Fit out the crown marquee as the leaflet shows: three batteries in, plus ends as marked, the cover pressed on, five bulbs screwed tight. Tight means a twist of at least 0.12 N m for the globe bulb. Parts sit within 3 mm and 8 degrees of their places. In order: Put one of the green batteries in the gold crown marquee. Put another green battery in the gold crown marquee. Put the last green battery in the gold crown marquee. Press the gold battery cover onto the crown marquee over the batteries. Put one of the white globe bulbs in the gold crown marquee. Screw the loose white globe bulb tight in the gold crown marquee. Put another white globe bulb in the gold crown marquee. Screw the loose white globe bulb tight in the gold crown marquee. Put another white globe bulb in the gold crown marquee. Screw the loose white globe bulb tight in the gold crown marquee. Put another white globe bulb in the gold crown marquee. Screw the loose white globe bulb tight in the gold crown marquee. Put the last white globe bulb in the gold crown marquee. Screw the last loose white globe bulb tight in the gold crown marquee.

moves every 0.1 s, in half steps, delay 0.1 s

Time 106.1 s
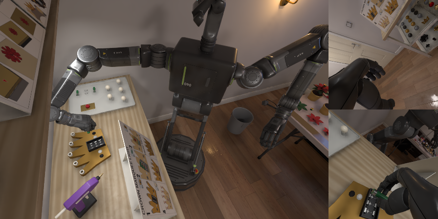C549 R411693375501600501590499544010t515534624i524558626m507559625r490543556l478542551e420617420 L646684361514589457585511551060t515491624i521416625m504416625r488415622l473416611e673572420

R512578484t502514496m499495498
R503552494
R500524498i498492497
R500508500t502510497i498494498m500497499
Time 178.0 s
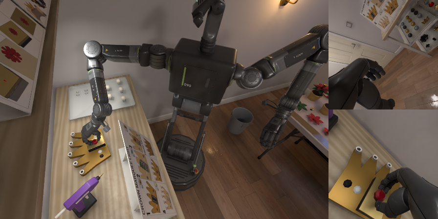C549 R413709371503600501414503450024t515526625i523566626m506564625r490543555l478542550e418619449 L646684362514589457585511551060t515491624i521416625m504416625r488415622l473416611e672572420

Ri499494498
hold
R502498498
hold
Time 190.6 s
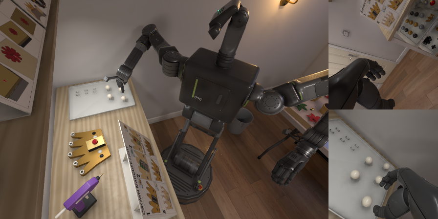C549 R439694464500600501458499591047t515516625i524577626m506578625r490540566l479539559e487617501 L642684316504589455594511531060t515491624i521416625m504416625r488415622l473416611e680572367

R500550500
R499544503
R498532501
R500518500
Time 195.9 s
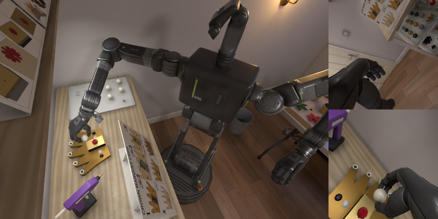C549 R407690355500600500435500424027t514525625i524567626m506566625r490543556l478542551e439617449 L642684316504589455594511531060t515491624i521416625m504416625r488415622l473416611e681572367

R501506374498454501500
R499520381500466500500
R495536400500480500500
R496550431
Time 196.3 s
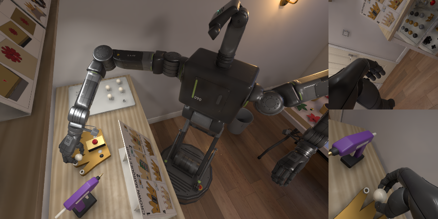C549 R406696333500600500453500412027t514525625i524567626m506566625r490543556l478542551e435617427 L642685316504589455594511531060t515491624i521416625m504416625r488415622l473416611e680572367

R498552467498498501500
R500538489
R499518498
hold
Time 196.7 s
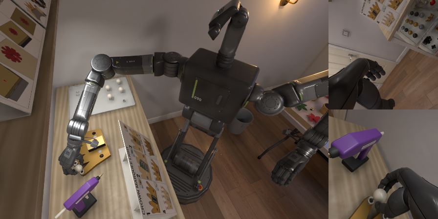C549 R406702330500600499453499412027t514525625i524567626m506566625r490543556l478542551e435621420 L642684316504589455594511531060t515491624i521416625m504416625r488415622l473416611e680572367

hold
hold
R498504501
R499508503
R497510503
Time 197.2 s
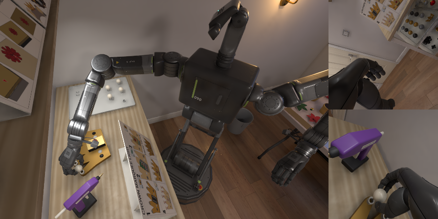C549 R406703330500600499453499412027t514525625i524567626m506566625r490543556l478542551e435621421 L642685316504589455594511531060t515491624i521416625m504416625r488415622l473416611e680572367

R499510503
R499510503
R500512500
R500512500e501500496
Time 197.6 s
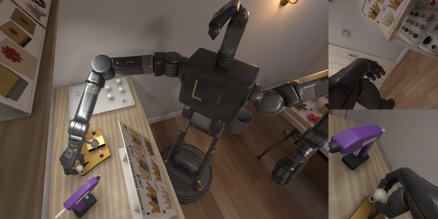C549 R406705331500600499453499412027t514525625i524567626m506566625r490543556l478542551e435622420 L642685316504589455594511531060t515491624i521416625m504416625r488415622l473416611e680572367

R499514498e500500489
R499512498
R500512500
R501514502
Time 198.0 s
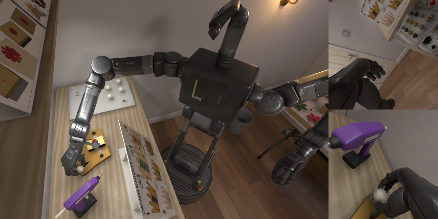C549 R406707331500600499453499412027t514525625i524567626m506566625r490543556l478542551e435622419 L642685316504589455594511531060t515491624i521416625m504416625r488415622l473416611e680572367

hold
R500498500i498488497m500493498
hold
hold
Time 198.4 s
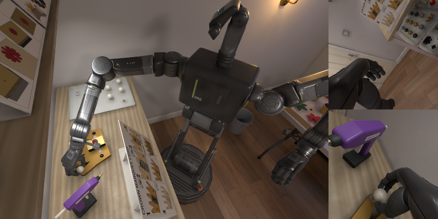C549 R406708331500600499453499412027t515525625i525567626m506566625r490543556l478542551e435623419 L642685316504589455594511531060t515491624i521416625m504416625r488415622l473416611e680572367

hold
hold
hold
R500502500502526499500e501514504
R500502500502550499500e503532508
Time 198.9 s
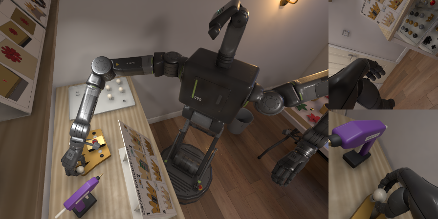C549 R406708331500600499443500418027t514525625i525567626m506566625r490543556l478542551e435623419 L642685316504589455594511531060t515491624i521416625m504416625r488415622l473416611e680572367

R498502501500564500500
R498502501500576500500
R497502499500590500500
R497502499503600501500
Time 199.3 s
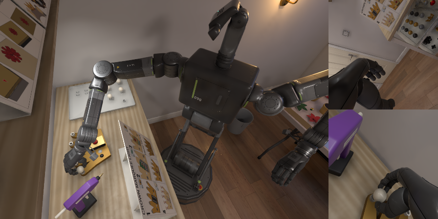C549 R406708331500600499412500453027t514525625i525567626m506566625r490543556l478542551e436629416 L642684316504589455594511531060t515491624i521416625m504416625r488415622l473416611e680572367

R497502499503602501500e519514423
R497502499503602501500
R496502499502600499500
R496502499502600499500
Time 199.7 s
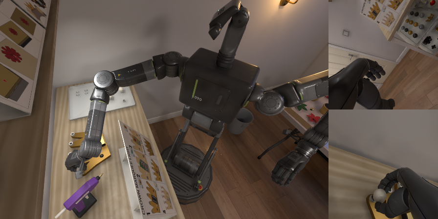C549 R406708332500600499405500533027t514524625i525566626m506565625r490543556l478542551e441633400 L642685316504589455594511531060t515491624i521416625m504416625r488415622l473416611e680572367

R496500499502600499500
R498502501502568499500
R500502500500532500500t505520495m500494498
hold
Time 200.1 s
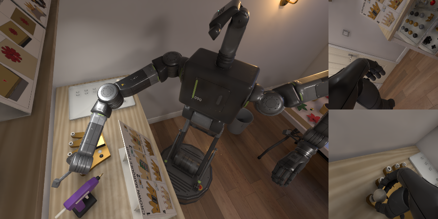C549 R406708332499600500426500567026t514525625i525566626m506565625r490543556l478542551e447637387 L642685315504589455594511531060t515491624i521416625m504416625r488415622l473416611e680572367

hold
R498500501
Rt502513497i498493498m500497499
Rt500502500i500499500m500499500
R498500501502498499500t500499500i500501500m500501500
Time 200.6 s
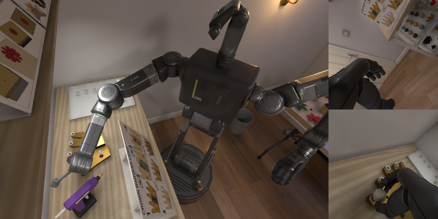C549 R406708332499600500426500567028t514524625i524567626m506566625r490543556l478542551e447637387 L642685316504589455594511531060t515491624i521416625m504416625r488415622l473416611e680572367

Rt500499500i500501500m500502500
R498502501500484500500t500499500i500502500m500502500e490490512
R497500499498448501500t500498500i500502500m500503500
R497500499500418500500t500495499i500506499m500506500r500499502l500499501
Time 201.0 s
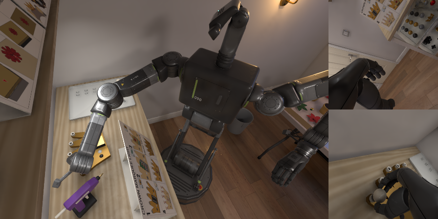C549 R406708332499600500416499554032t514522625i525569626m506568625r490543556l478542551e445635391 L642685315504589455594511531060t515491624i521416625m504416625r488415622l473416611e680572367

R500500500500404500500t500497499i499505499r500499504l500499503
R500498500500400500500t500499500i499503500l501497504e466476587
R500498500499400498500t501501500r500499506l501499505
R499498498499400498500i500499500l500500503
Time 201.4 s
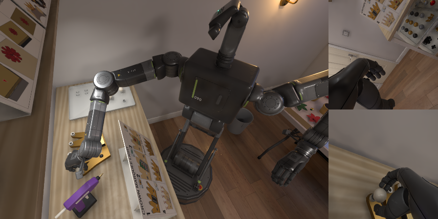C549 R406708331499600500401499486040t515519625i524574626m506573625r490541561l479539555e438631408 L642685316504589455594511531060t515491624i521416625m504416625r488415622l473416611e680572367

R499502498497400499500r500499505l500500503e484482567
R499500498497404499500t500501500r500500502
R499498498497420499500r500500502l500500502
R499500496498434501500e496482518
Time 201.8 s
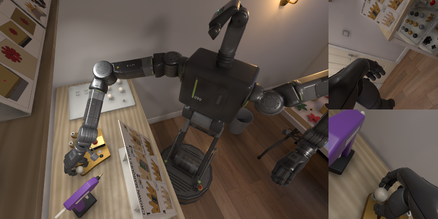C549 R406708331500600500430500428038t515520624i524573625m506573625r490541565l479539559e436628420 L642685316504589455594511531060t515491624i521416625m504416625r488415622l473416611e680572367

R499500496498442501500
R497498497500464500500
hold
hold
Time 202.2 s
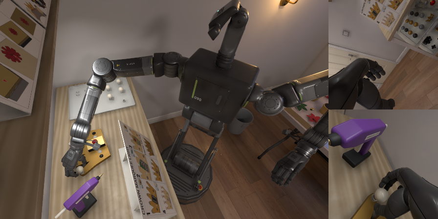C549 R406708331500600500453500412038t515520624i524573625m506573625r490541566l478539559e435625420 L642684316504589455594511531060t515491624i521416625m504416625r488415622l473416611e680572367

hold
R497498499t500505500i500495500m501495500
hold
Rt500505500i500495500m500495500
R497500499t500504500i499500500m499500500
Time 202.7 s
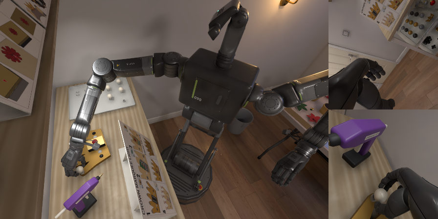C549 R406708331500600500452500412030t515524625i524569626m506569626r490541566l478539559e435625420 L642685316504589455594511531060t515491624i521416625m504416625r488415622l473416611e680572367

R497500499500502500500t500504499i499498499m500498499
R498500501500506500500t501510497i499495498m500495498r500500498l501500498
R500502500500528500500t501516495i499491498m500492497r500500497e502514506
R499500498500552500500t501516495l501500497e505536502
R499500498500568500500t501515496r500500497e508544493
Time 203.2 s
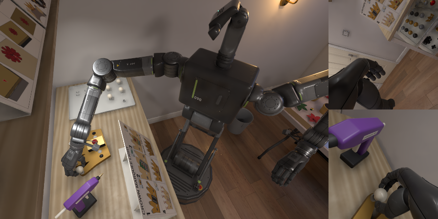C549 R406708331500600500441500419028t515526624i524569625m506568625r490541564l479539557e436629421 L642684316504589455594511531060t515491624i521416625m504416625r488415622l473416611e680572367

R499500496500582500500r500500497l500500498
R499498496500594500500r500500497l500500498
R497498497500600500500r500500497l500501498
R497500499500600500500
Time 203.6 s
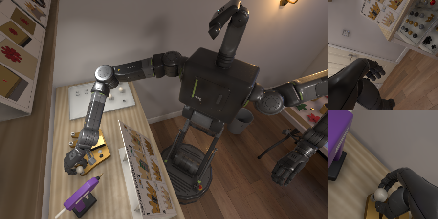C549 R406708331500600499403500477028t514526624i524569625m506568625r490541560l479540554e438635412 L642685316504589455594511531060t515491624i521416625m504416625r488415622l473416611e681572367

R498498501501600502500t502516496r500501497l500501498e524516415
R498498501503600501500
R498498501502600499500
R500500500502590499500t502515496r499501498l500501498
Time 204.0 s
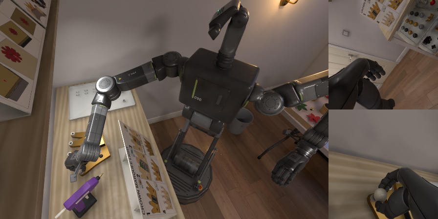C549 R405708331499600499411500546028t515526624i524569625m506568625r490541557l479541552e444639394 L642685315504589455594511531060t515491624i521416625m504416625r488415622l473416611e680572367

R501500502502556499500
hold
R501498502500502500500
R501498502500500500500
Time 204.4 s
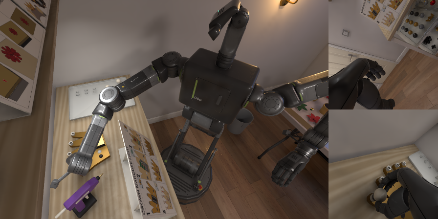C549 R406708331499600500426499567028t515526624i524569625m506568625r490542556l478542551e448641387 L642685315504589455594511531060t515491624i521416625m504416625r488415622l473416611e680572367

hold
Rr500501500
Rt501507498i500496499m500497499
Rt500499500i500501500m500501500r500499500
Rr500499500
R498498501500498500500t500499500i500502500m500502500
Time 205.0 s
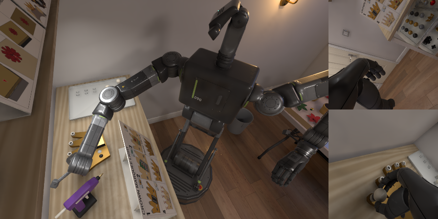C549 R406708332499600500426499567031t515524624i524570625m506569625r490542556l478542551e448641387 L642685315504589455594511531060t515491624i521416625m504416625r488415622l473416611e680572367

R498498501500474500500t500498500i500502500m500502500
R497500499500436500500t500498500i500503500m500503500e465486562
R498500501500410500500t500498500i500502500l500500501
R500500500500402500500t500498500m500502500r500499504l500500503
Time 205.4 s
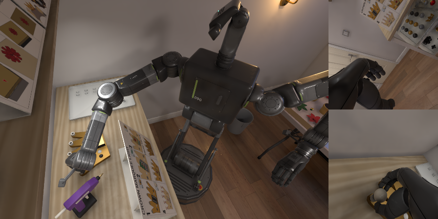C549 R405708331499600500403499526036t515522624i524573625m506572625r490542556l478542551e443638397 L642685315504589455594511531060t515491624i521416625m504416625r488415622l473416611e680572367

R502500499499400498500l500499503
R500500500499400498500r500499507l501498505e473476584
R499500498497400499500l500499503
R499498498497400499500r500500504l501498503
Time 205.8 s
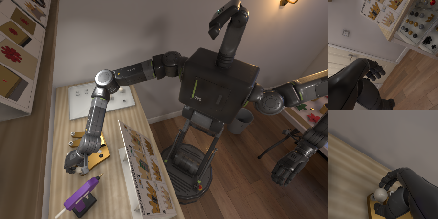C549 R406708331499600500407500464037t515521624i524573625m506573625r490540563l478540556e438634415 L642685316504589455594511531060t515491624i521416625m504416625r488415622l473416611e680572367

R499500498500408500500r500500502l501499503
R499498496498422501500r500500502e492476526
R499498496497432499500
R495496498497450499500r500500501l500500501
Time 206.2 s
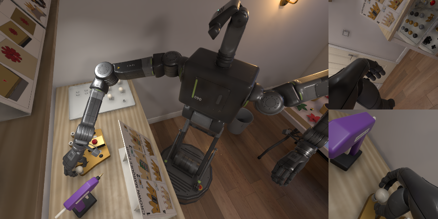C549 R406708331500600500443500418037t515521624i524573625m506573625r490540566l479539559e436630422 L642685316504589455594511531060t515491624i521416625m504416625r488415622l473416611e680572367

R497498497498476501500
hold
R499500498
hold
Rt500502500i500497500m500498500
Rt500504500i500495500m500496500
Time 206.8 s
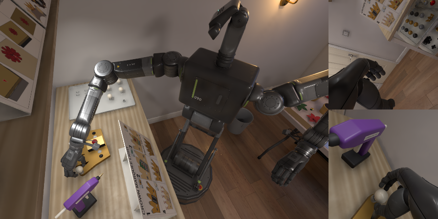C549 R406708331499600499452499412037t515521624i524572625m506572625r490540566l479539559e436630422 L642685316504589455594511531060t515491624i521416625m504416625r488415622l473416611e680572367

R497500499
Rt500503500i500495500m500496500
R496500499t500498500i500495500m500496500
R496500499500502500500t499500500i499499500m500501500
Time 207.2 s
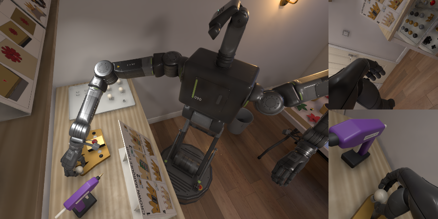C549 R406708331499600499452499412030t515523624i524568626m506569625r490540566l479539559e436630422 L642685316504589455594511531060t515491624i521416625m504416625r488415622l473416611e680572367

R497502499502506499500t500507499i499498499m500499499r500500499l500500499
R500502500501528497500t500515497i499496498m500496498r500500497l501500497e502514499
R499500498500554500500t500510498i499496499m500497499e506530500
R497500499500572500500t501508498r500500497l501501497
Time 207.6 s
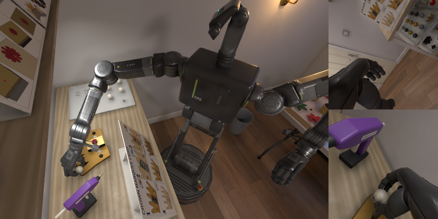C549 R405708331500600499441500419028t515525624i524568625m506568624r490540564l479539557e437633422 L642685316504589455594511531060t515491624i521416625m504416625r488415622l473416611e680572367

R497500499500584500500t502509498i499495499m500496499r500500497l501501497
R497500499500594500500t502510498i499494499m500495499r500500497
R497500499501602502500t501512498i499493499r500500497l500500498
R498500501501602502500t501514497i499493498m500495498r500501497l500500498
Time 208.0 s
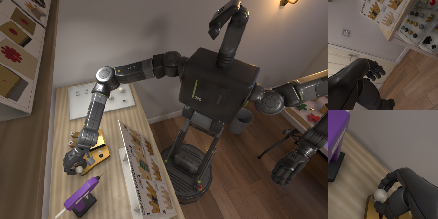C549 R405708331500600499405500469028t515525624i524567625m506568625r490540561l479540554e439638413 L642685316504589455594511531060t515491624i521416625m504416625r488415622l473416611e680572367

R500500500502600499500t502516496i499492498m499494498e527516411
R498500501502602499500r500501498l500501498
R500502500502600499500r500501498e542506404
R501500502502588499500
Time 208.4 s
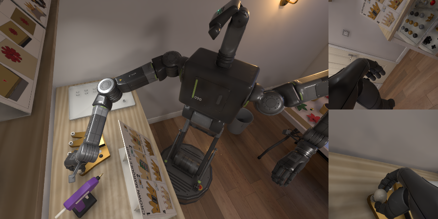C549 R405708331500600500412500548027t515525624i524567625m506567624r490541557l479541551e445641394 L642685316504589455594511531060t515491624i521416625m504416625r488415622l473416611e680572367

R501500502502552499500
R501500502500518500500r499501499l500501500
R501500502
hold
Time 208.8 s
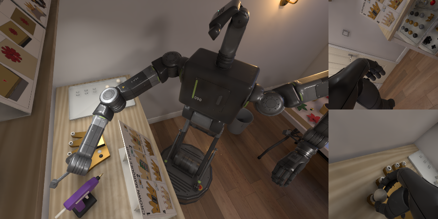C549 R405708331499600500426500568027t516525624i524567625m506567624r490542556l478541551e449642387 L642685315504589455594511531060t515491624i521416625m504416625r488415622l473416611e680572367

Rt500514497i499493498m500495499r500501499
Rt500506499i499497499m500498499
Rt500499500i500501500m500501500r500499500
Rt500499500r500499500
R501498502500496500500t500498500i500501500m500502500
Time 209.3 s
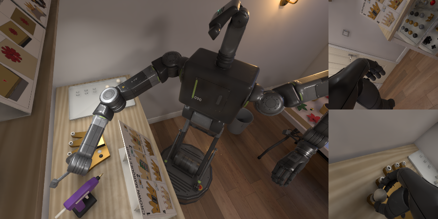C549 R405708332499600500426500567031t516523624i524569626m506568625r490542556l478542551e449642387 L642685315504589455594511531060t515491624i521416625m504416625r488415622l473416611e680572367

R500498500500470500500t500498500i500502500m500502500
R497500499500434500500t500497500i500503500m500503500
R496500499500408500500t500498500e457482586
R498500501500400500500i500503500r500499502l500499501
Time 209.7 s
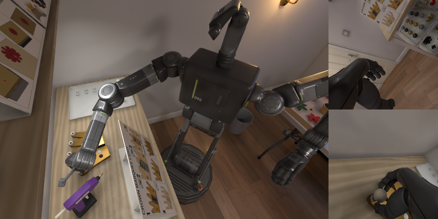C549 R405708331499600500406499533036t516521624i524572626m506571625r490542556l478542551e443640398 L642685315504589455594511531060t515491624i521416625m504416625r488415622l473416611e680572367

R497498499500400500500t499500500m500501500r500499504l500500503
R499500498499400498500m500501500l500499503
R499498498497398499500t499500500i499500500r500499506l501497504e478476580
R499500498497398499500m501501501l501498505
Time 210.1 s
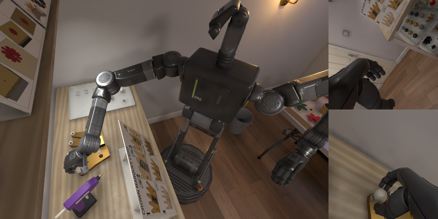C549 R405709331500600500407500462038t515521624i524574626m506572625r490540561l478540555e438636415 L642685316504589455594511531060t515491624i521416625m504416625r488415622l473416611e680572367

R499498498498410501500r500500504
R499498498498422501500r500500502l500500503e492478526
R497498497499430498500r500500502
R495496498497452499500
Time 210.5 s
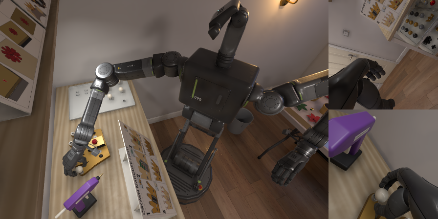C549 R406709331500600500444500417038t515521624i523574626m507573626r490540565l478539559e436632422 L642684316504589455594511531060t515491624i521416625m504416625r488415622l473416611e680572367

hold
R499498498498496501500
hold
hold
R497500499t500504500i500496500m500495500
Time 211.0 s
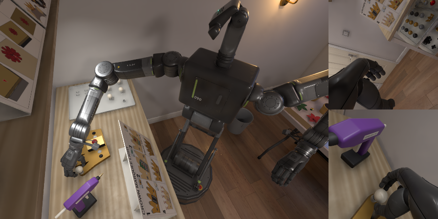C549 R405708331500600499452499412038t515521624i523574626m507573626r490540566l478539559e436632423 L642685316504589455594511531060t515491624i521416625m504416625r488415622l473416611e680572367

Rt500505500i500494500m500494500
Ri500494500m500494500
R499500496t500499500i500494500m500494500
R499500496502502499500t500503499i500498499m500497498
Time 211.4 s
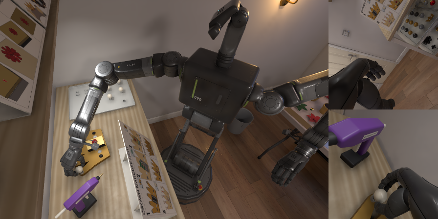C549 R405708331500600499452499412030t515523625i523568626m507568626r490540566l478539559e436632423 L642685316504589455594511531060t515491624i521416625m504416625r488415622l473416611e680572367

R499500496502506499500t501511498i500496499m499495498r500501498l501501498
R500500500502530499500t502519496i499494498m499494497r500500497e503514501
R500500500500556500500t502519495m499493497r500500497l501500497e506530500
R499500498500572500500t502518495i499492498m500492497r500500497l501500497
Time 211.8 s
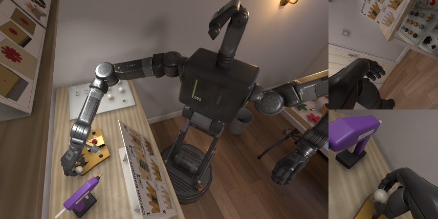C549 R405708331500600500435500424028t515525624i523568625m506567625r490540563l479539557e437635422 L642685316504589455594511531060t515491624i521416625m504416625r488415622l473416611e680572367

R499500498500586500500m500491497r500500497
R499500498501596502500i499491498r500500497l500500498
R499500498501602502500r500500497l500500498
R499500498501602502500
